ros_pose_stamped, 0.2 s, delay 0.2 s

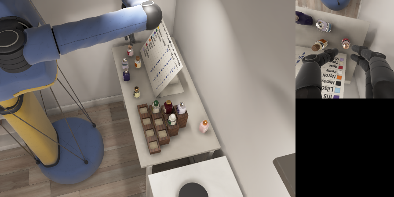R 609 263 149, -1 0 -100, -12 99 0, 36, tips 0 -30 177, 15 29 178, -15 29 178. Base. Camera 383 -1057 1456, 14 54 -83, 97 -25 1
pose: {position: {x: 0.6091, y: 0.2630, z: 0.1489}, orientation: {x: 0.060, y: -0.998, z: 0.002, w: 0.003}}
gripper: {position: 0.0364}
thumb: {thumb_x: 0.0000, thumb_y: -0.0301, thumb_z: 0.1765}
index: {index_x: 0.0152, index_y: 0.0287, index_z: 0.1783}
middle: {middle_x: -0.0152, middle_y: 0.0290, middle_z: 0.1782}
base: {forward: 0.0000, left: 0.0000, turn_left: 0.000}

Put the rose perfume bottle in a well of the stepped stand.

pose: {position: {x: 0.6069, y: 0.2677, z: 0.1082}, orientation: {x: 0.060, y: -0.998, z: -0.001, w: 0.000}}
gripper: {position: 0.0366}
thumb: {thumb_x: 0.0000, thumb_y: -0.0304, thumb_z: 0.1766}
index: {index_x: 0.0152, index_y: 0.0288, index_z: 0.1786}
middle: {middle_x: -0.0152, middle_y: 0.0286, middle_z: 0.1785}
